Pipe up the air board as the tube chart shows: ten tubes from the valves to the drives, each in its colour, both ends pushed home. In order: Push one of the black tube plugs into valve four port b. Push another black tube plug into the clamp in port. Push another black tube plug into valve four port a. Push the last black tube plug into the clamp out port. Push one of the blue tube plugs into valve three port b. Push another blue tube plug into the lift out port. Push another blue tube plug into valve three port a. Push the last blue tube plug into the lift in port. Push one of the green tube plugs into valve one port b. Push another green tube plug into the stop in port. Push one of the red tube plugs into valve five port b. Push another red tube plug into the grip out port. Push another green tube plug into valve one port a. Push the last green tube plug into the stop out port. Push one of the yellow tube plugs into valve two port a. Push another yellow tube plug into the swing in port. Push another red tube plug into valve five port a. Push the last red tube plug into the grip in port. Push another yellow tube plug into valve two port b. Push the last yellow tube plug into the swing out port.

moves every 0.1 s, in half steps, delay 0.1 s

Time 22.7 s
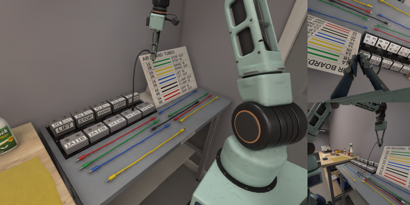C531 R499554458487599504480502402011e550482378

R400556471509510533500
R415576478507510524500
R429588488506512520500
R444602503503514513500
R461604518501512506500
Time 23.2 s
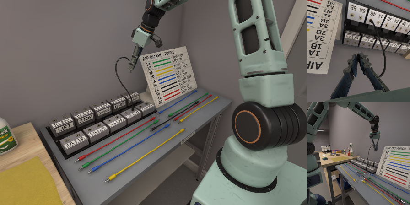C531 R474569453462591513470501405011e550480375

R478596524500510500500
R488582524500508498500
R492562519502506499500
R495548513500504498500
R496536507
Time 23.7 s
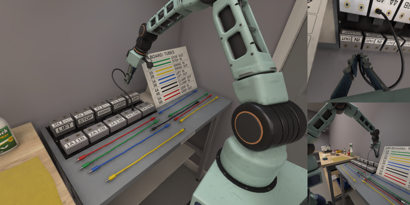C531 R467592459461591517463501407011e543489385

R495526505500502500500
R498514501
hold
R500500500
hold
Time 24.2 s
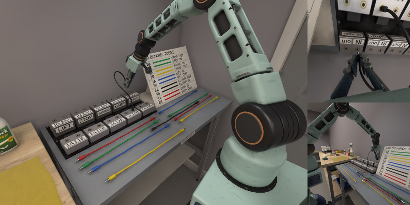C531 R467597460462591517461501408011e541492387

hold
hold
hold
R502512500
R502522500
R501520502
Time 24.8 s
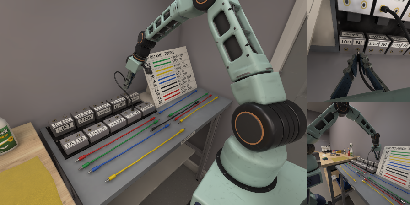C531 R467599460462591517461501408011e541492388

R502512500
R500510500
R500512498
R500512498
R502510500
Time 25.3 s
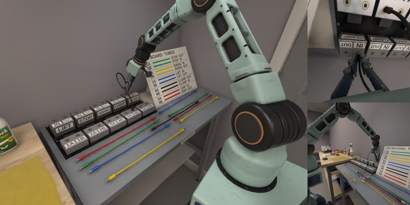C531 R467603460462591517461501408011e541494389

R502508500
hold
hold
R502512500
R502520499
R502528499
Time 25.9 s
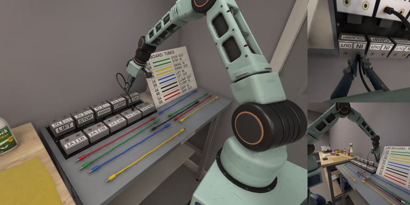C531 R467604460461591517461501408011e541495390

R504530499
R504534499
R504536499
hold
R505522497
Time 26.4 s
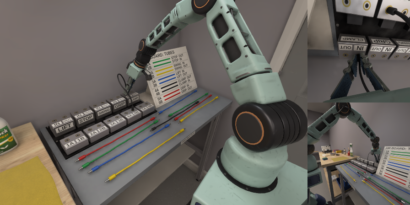C531 R467606460460590518462502408011e542495391

R504514499
R504504499
R504498501
R502494500
hold
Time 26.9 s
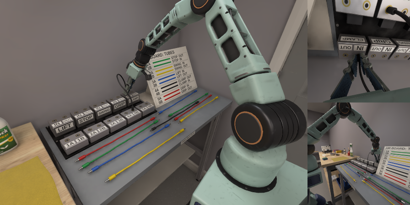C531 R466606460461591517461501408011e541495390

R504494499500500498500
hold
hold
R500498498500500500500
hold
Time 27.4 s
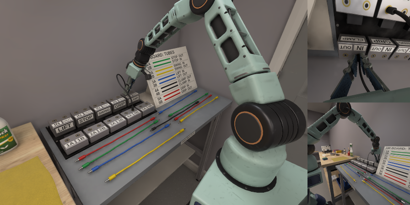C531 R466606460462591517461501408011e540495390

hold
hold
R500500500
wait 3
R500500500500500500510
R500500500500500500509
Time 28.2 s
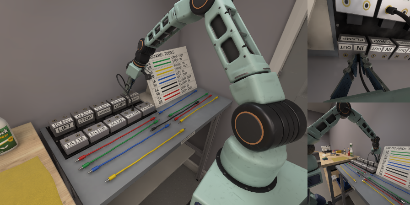C531 R466606460462591517461501408011e540496390

hold
hold
R504494499
R519474490500502498500
R535456481497506495500
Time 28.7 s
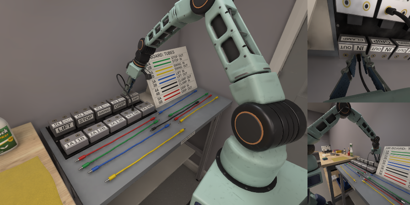C531 R467605460462591517461501408020e541495390

R544452469493518486500
R544462461487532476500
R533478456480544471500
R528492459477548468500
R525500463472550469500
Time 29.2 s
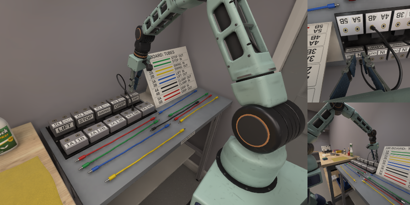C531 R478595450483597514438500422020e537486378

R527506461470550470500
R529508462467550474500
R529510462466550478500
R531512464463550481500
R533514464460550485500
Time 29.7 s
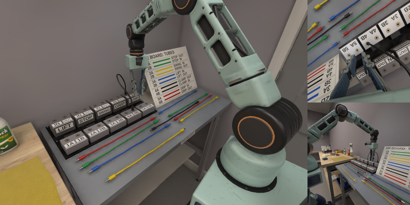C531 R485596439507599487409501459020e526493380

R535516463460550489500
R537518463461550493500
R537520463460550497500
R539522464459548501500
R542526462460548505500
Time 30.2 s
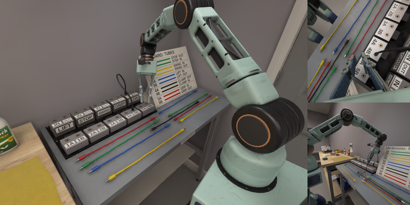C531 R495601429498586450400501505020e529503391

R542526460461550508500
R542528460462550512500
R542528460463550516500
R542528460465548519500
R540526462469544518500
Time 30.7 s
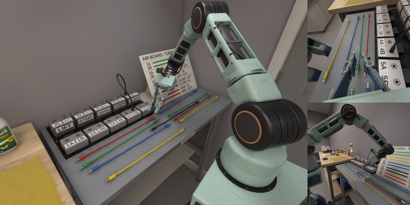C531 R506609418461562432414500550020e544507400

R532522468478536517500
R524516475484528515500
R513508487492516508500
R505502497498504501500
hold
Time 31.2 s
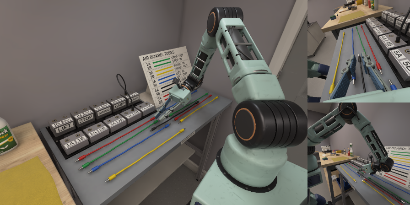C531 R513613412436545437430500571020e559510405

hold
R492518490500498500497
R484532482
R484532482500498500500
R489524485
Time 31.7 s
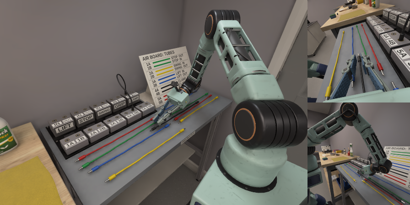C531 R511618409437545436428500570017e558513406

R493518488
R494514490
R496510493
R495508495
hold
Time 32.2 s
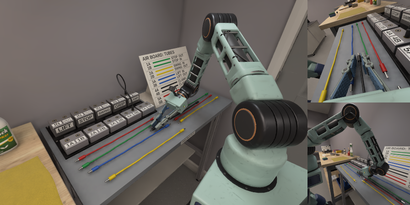C531 R509622407438545436428500570017e556515407

hold
R502500500500500500483
hold
R500500500
hold
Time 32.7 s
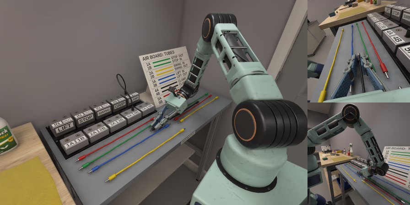C531 R509622406438545436428500570011e556515407

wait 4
R500500502
hold
hold
hold
R497476495508500492500
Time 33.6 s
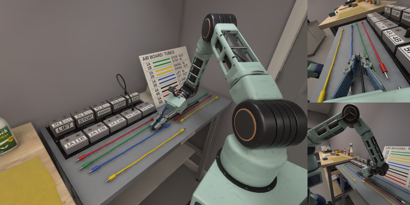C531 R509622407438545436428500570011e556515407

R494456490517504481500
R488450481527506471500
R483456478530510466500
R473464473534512461500
R468468470537512455500
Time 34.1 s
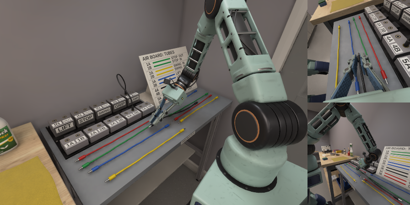C531 R506613403445566449432500574011e550493391

R460470470538512451500
R454474475538510451500
R448478484536508453500
R441480490536506453500
R436484502536502453500
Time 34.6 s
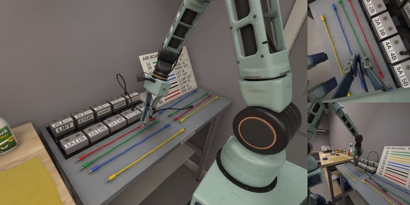C531 R494605397477596483441501581011e539473357

R430488517536500451500
R430492537536494453500
R435494553537488455500
R446496564531486462500
R460500567525484473500
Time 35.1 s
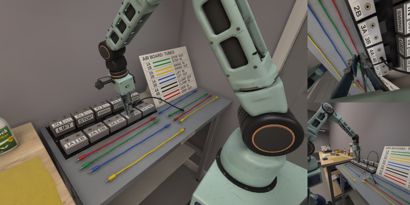C531 R476601404520597516438500579011e514482344

R476504560516486483500
R483506545510490490500
R487508532505494495500
R489510522502496499500
R493508511
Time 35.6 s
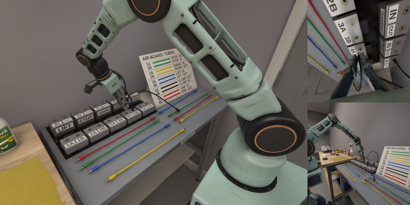C531 R468601417533589532431500572011e501494345

hold
R500500500
hold
hold
hold
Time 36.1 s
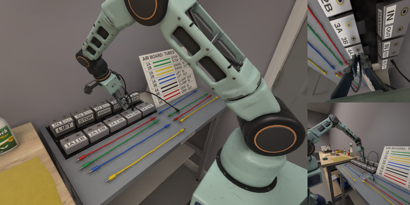C531 R467602419532589532430499571011e500495346

R500510500
R499518498
R499516498
R500512498
R502510500
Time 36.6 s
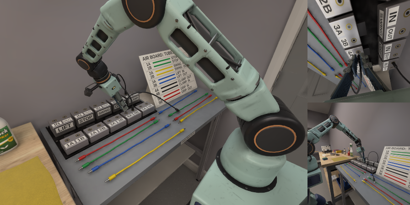C531 R467605419532589532430500571011e499496346

R500510500
R500512500
R500512498
hold
hold
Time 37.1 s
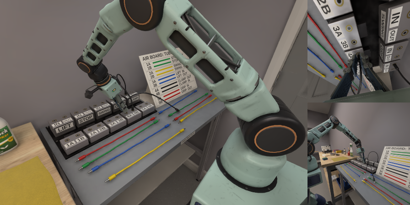C531 R467607419532589533430499571011e498497346

hold
R502514499
R502522499
R503522497
R503524497
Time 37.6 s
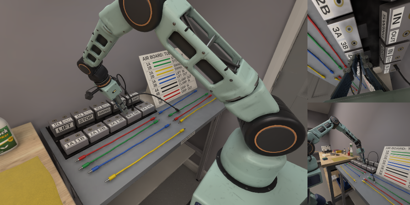C531 R467608419532589533430499571011e498498346

R505526497
R505520497
hold
hold
R502514499
R502506499
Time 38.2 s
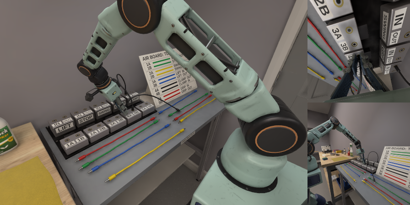C531 R467609419532588534430498571011e497499346

R502502500
R502498500
hold
hold
hold
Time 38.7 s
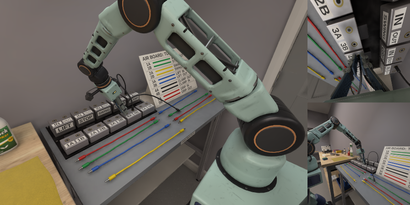C531 R467609419532589532430499571011e498498346

R500498498500500500510
R500498498500500500509
hold
hold
R495490495
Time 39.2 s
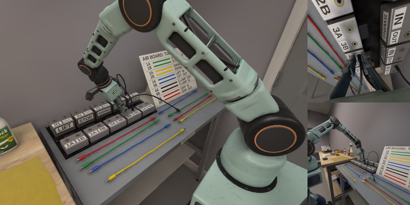C531 R468609419532589532430499571020e498498346

R488470483498496501500
R491450475495484503500
R510440476490464508500
R527442482485450511500
R542448489481444510500
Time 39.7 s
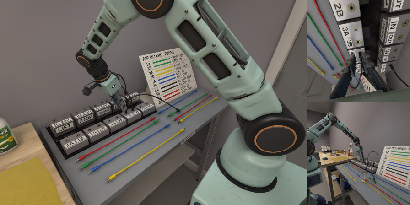C531 R467600414525591533421500561020e505489343

R546458494480440508500
R551464501478438507500
R554470506477440503500
R555476509475440500500
R555482511476440499500
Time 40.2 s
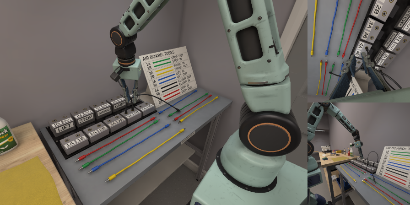C531 R480589413502598522400500509020e532473347

R556486515477438495500
R557490519477438493500
R558496524478440491500
R562500527480440487500
R561506528483438486500
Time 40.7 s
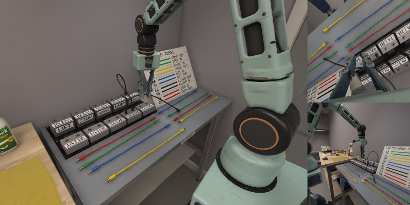C531 R496585417501600500412501453020e541472356

R563514531483438484500
R566520536486440482500
R564524535487438478500
R563528537491438477500
R561536539493440478500
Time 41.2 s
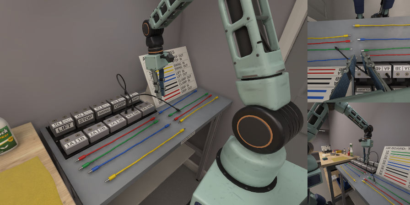C531 R514589426520597490452501412020e539478367

R561540537495440478500
R559546538499440477500
R555550537501440478500
R546548531503448480500
R537544525504458482500
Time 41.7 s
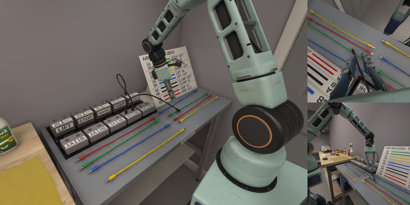C531 R530600436543590503507501400020e535484374

R525530518505470489500
R510516509503484497500
hold
R500498498502500500500
hold
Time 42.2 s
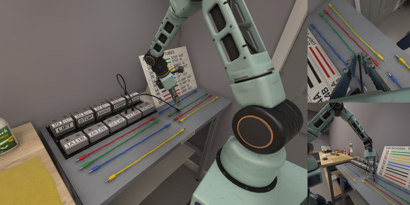C531 R536607440548586515530501404020e533486375

R498500500
R500510502500502500500
R501530504500506500500
R503540505500508500500
R503536505
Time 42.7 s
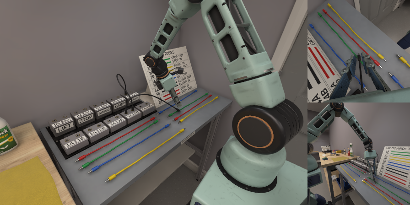C531 R536610440549586515528501404020e532487376

R503526503
R501520502
R500516502
R500512502
R502508500
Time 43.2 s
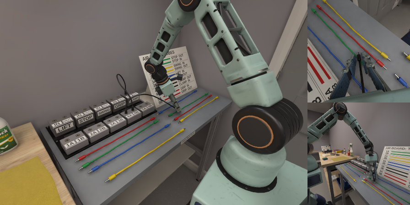C531 R536617441549586514526501403020e529491380

hold
R500500500
R498500500500500500480
hold
R500500500
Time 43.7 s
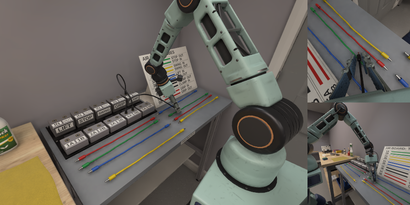C531 R536618442549586514526501403017e529492381

hold
hold
hold
R494474499500504502500
R488446499499508504500
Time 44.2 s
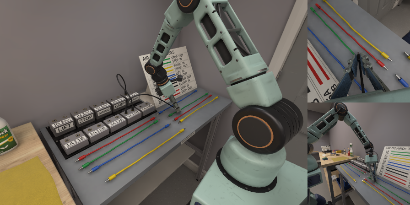C531 R536618442549586514526501403011e529492381

R479424501498518510500
R471412502496530516500
R460404503497542522500
R452400505500548529500
R449410509501550533500
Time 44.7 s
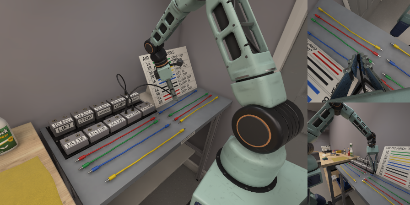C531 R530598442540592504504502400011e537484376

R446422510504552536500
R445436518508552537500
R444448522512548538500
R432464511517540541500
R419478494525530545500
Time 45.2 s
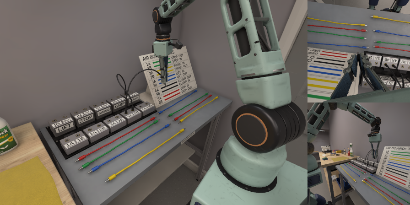C531 R515578445507600498457502410011e545479371

R405496474527522543500
R397514468528520539500
R400534496522532528500
R410546533518548521500
R424552563510556510500
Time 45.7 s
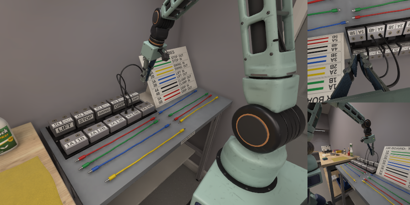C531 R490578442475594524434502425011e547472359

R440552574507558506500
R455548572503552503500
R467542562504542501500
R479536548502532499500
R486532536502522499500
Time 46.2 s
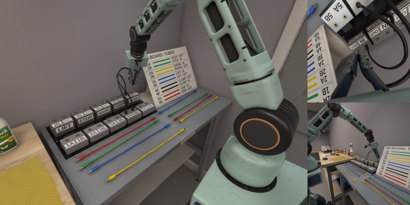C531 R475591460485591539407501464011e525485367

R493528523502512500500
R496522516502506500500
R498512508500502500500
R500504502
hold
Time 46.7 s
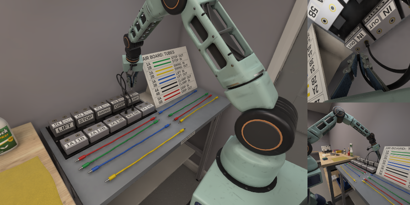C531 R472597466490591541403501475011e518492371

hold
R500510500
R500518498
R500518498
R500512500
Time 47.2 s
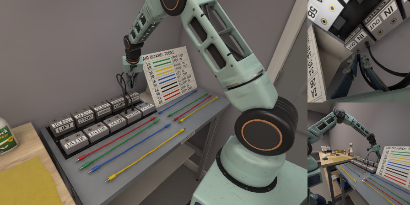C531 R472599466490591541403501475011e517493371

R500510500
R500512500
R500512500
R502512499
hold
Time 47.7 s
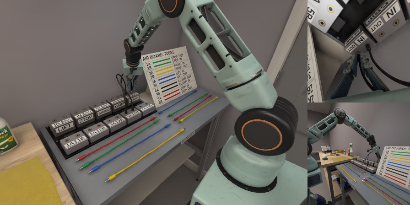C531 R472602466490591541403501474011e517494372

hold
hold
R502514499
R502520499
R503528497
R505530497
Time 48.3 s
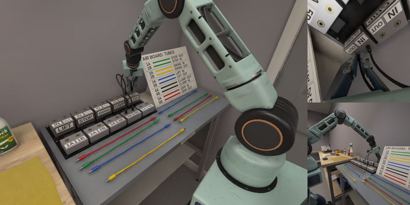C531 R472603466490590542403501474011e516494372

R505534497
R505536497
R505534497
R505524497
R503514497
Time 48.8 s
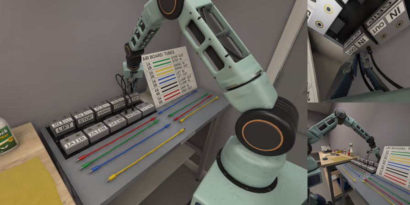C531 R472605466489590543403500474011e516495373

R502504499
R502500499
R502496499
R502494499
hold
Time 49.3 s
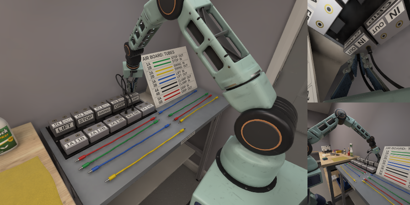C531 R472605466490590541403501474011e516495373

hold
R500498498500500500500
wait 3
R500500500
hold
hold
